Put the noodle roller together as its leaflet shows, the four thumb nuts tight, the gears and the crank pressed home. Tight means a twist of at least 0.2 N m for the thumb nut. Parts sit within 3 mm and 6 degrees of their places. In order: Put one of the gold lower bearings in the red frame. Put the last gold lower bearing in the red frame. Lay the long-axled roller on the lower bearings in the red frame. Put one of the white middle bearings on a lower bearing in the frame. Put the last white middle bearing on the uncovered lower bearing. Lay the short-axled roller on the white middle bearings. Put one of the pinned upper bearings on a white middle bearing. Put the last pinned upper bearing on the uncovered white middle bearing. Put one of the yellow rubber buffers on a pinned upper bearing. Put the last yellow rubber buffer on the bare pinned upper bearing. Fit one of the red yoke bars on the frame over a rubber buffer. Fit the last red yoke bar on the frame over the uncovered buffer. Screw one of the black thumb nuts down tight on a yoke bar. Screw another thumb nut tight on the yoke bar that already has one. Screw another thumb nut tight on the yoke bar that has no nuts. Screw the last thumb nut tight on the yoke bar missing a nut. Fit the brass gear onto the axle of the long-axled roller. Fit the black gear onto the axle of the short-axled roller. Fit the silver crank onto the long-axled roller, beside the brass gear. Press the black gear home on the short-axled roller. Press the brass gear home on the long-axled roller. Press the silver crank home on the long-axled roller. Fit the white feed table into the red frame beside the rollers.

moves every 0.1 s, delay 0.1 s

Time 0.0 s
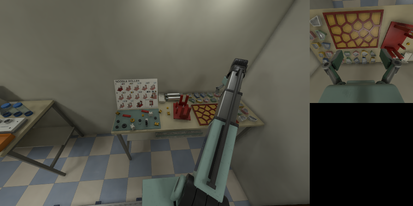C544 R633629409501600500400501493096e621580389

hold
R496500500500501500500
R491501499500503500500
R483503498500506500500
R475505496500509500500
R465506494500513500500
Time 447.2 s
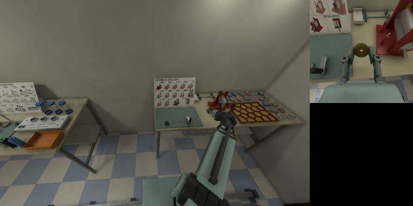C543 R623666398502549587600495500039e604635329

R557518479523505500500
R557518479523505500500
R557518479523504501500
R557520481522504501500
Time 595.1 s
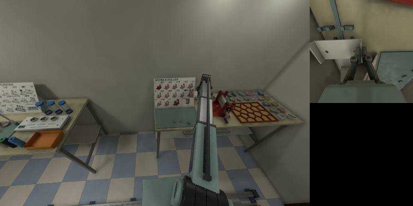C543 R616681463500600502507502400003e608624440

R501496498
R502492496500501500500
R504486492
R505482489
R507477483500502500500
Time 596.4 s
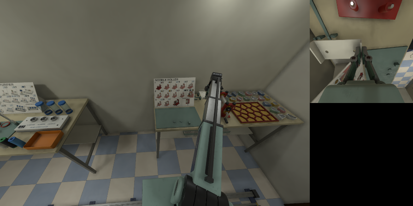C543 R626665441501600502497502400003e615610420

R519498464500505500500
R519499465500505500500
R518499467500504500500
R514500473
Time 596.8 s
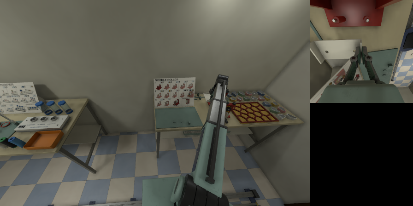C543 R632664429501600502492502400003e619609408

R512500479
R508501485
R507501489
R506500492
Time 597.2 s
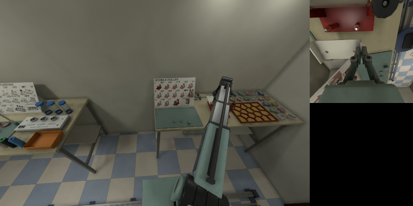C543 R635664422501600502490502400003e623609401

R505500494
hold
hold
hold
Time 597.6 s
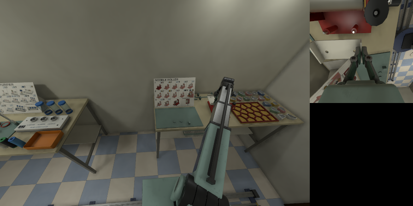C543 R637664421501600502490502400003e624610399

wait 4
R502501500
R505502500
R509502499500501500500
R513502499
R516503498
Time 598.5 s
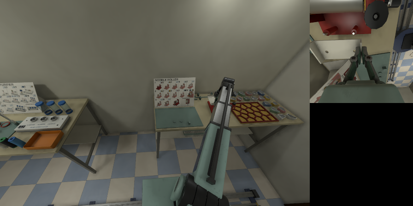C543 R639665420501600502490502401003e626610399

R519504498
R519504498
R517504498
R515504498
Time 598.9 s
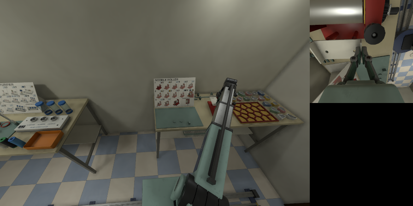C543 R643666420501600502489502401003e630611399

R513504498
R511504499
R508503500
R505502500
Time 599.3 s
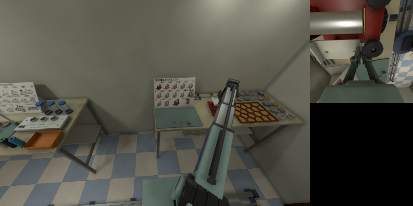C543 R648668419501600502489502401003e634612399

R503501500
hold
hold
hold
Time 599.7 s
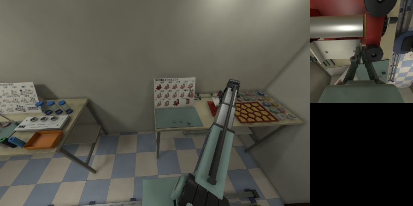C543 R649668419501600502489502401003e635613399

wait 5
R500501500
R499501501
hold
R499502501
hold
R499503500
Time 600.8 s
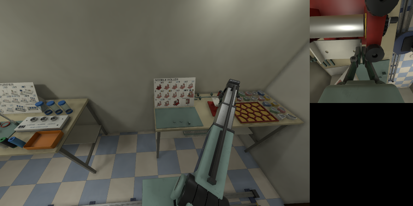C543 R649668420501600502489502401003e635613399

R499504500
R500505500
R500505500
R500504500
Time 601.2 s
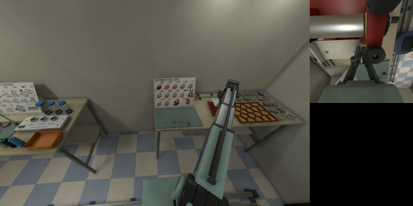C543 R649670420501600502489502401003e635614399

R500503501
R500502500
R500502500
hold
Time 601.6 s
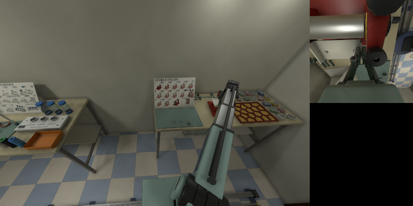C543 R649671420501600502489502401003e635615399

hold
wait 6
R500501500
hold
R500502500
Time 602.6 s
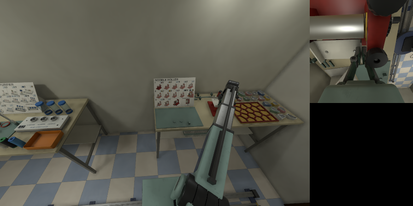C543 R649671420501600502489502401003e635615399

R500502500
R500503500
R500503500
R500503499
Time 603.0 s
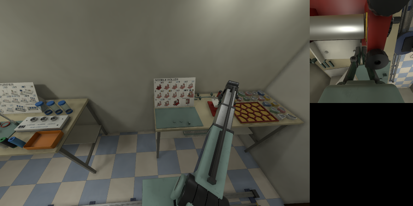C543 R649672420501600502489502401003e635616399

hold
hold
hold
hold
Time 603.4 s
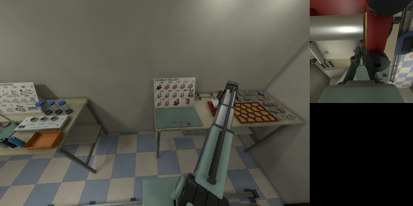C543 R649672419501600502489502401003e635616399

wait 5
R500500500500500500514
R500500500500500500503
hold
hold
hold
hold
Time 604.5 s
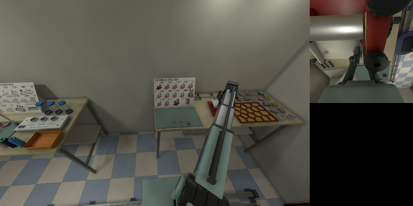C543 R649672419501600502489502401008e635616399

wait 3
R500499500
R500497500
R500496500
R500494500
R500493501
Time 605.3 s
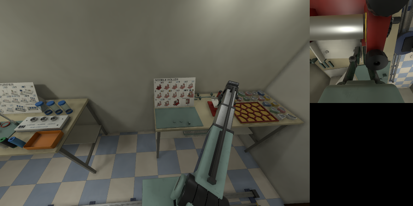C543 R649672419501600502489502401008e635616399

R500491501
R499490501
R499488500
R499486500500500500508
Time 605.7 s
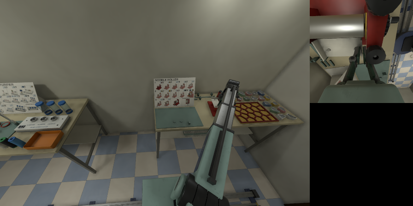C543 R649668420501600502489502401008e635613399

R499482500
R499478500500500500513
R499477500
R499479500500500500503
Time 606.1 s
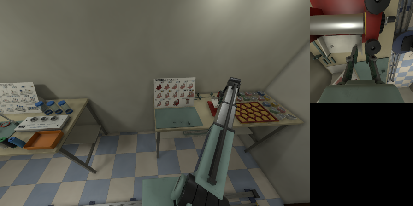C543 R648663420501600502489502401021e634609399

R499483501
R499486500
hold
R499496500
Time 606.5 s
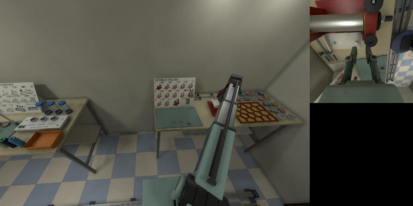C543 R648658420501600502489502401024e634604399

hold
hold
R500500500
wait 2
R498498499500500500504
R495495499
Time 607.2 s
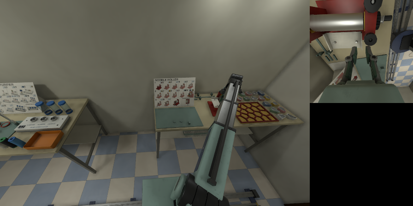C543 R648657420501600502489502401024e634603399

R490492499
R485488499500500500504
R480485498
R475482495500500500518
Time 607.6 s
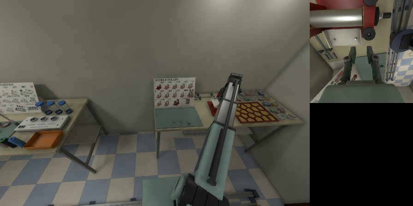C543 R645655419501600502489502401030e632601399

R466483489
R458486481499500500525
R451489477
R448490475500500500526
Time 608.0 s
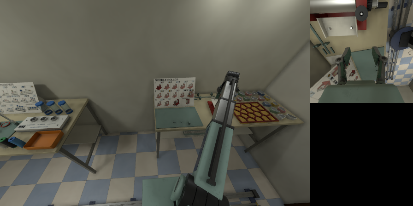C543 R634650416501600502489502401066e623597396

R447491476
R447491476500500500511
R451492479
R455493482500500501503
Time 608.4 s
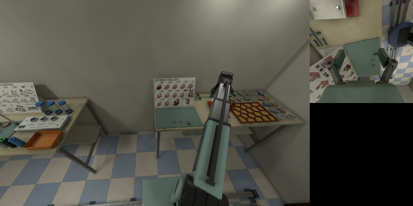C543 R618647408501600502489502401088e608595388

R460495484
R462496485
R463496486
R464496486500500500504
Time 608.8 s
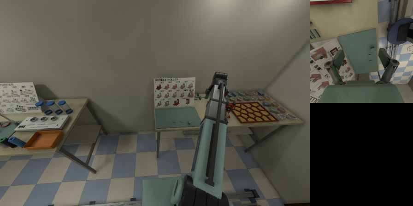C543 R605645403501600502489502401091e596593382

R467496487
R472497488
R478498490
R484499493
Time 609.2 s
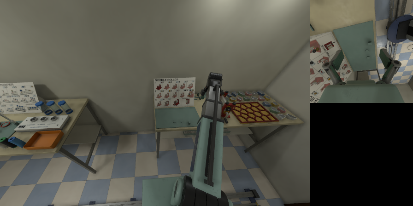C543 R594644399501600502489502401095e585593376

R490499496
hold
hold
R499500500
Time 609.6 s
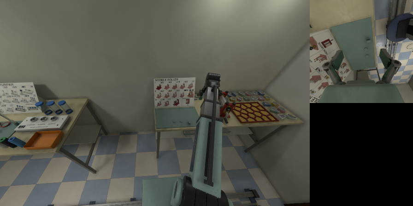C543 R592643398501600502489502401095e583592375

hold
hold
hold
hold
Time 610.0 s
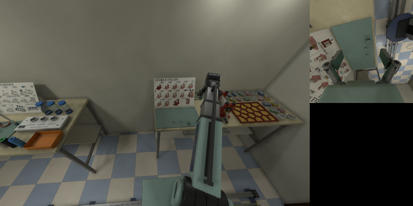C543 R592643398501600502489502401095e583592375

hold
hold
hold
hold
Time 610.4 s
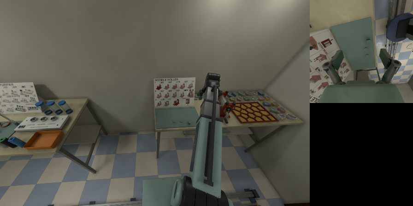C543 R592643398501600502489502401095e583592375

done
